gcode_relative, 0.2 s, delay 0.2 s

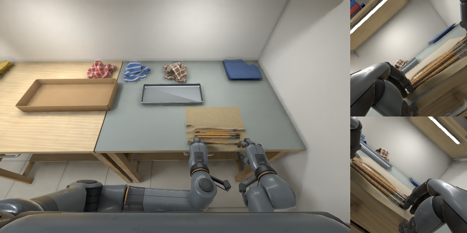R 377 -290 16, 50 0 -87, 87 0 50, 24, tips 17 26 124, 25 67 124, 6 67 124, -13 40 66. L 388 -101 12, 50 1 -86, -86 0 -50, 25, tips 17 -26 124, 25 -68 124, 6 -67 125, -13 -41 66. Base. Head 0 54. Camera 123 0 629, 58 0 -81, 0 -100 0

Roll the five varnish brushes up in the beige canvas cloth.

T1 G91 G1 X-0.1 Y-0.2 Z-0.3 A0.0 B0.0 C0.0 S24.8
T2 G91 G1 X-1.2 Y0.0 Z-2.6 A0.0 B0.0 C0.0 S23.2
T2 M100 (thumb) -0.1 -1.3 0.0
T2 M100 (index) -0.3 1.2 0.1
T2 M100 (middle) 0.0 1.1 0.0
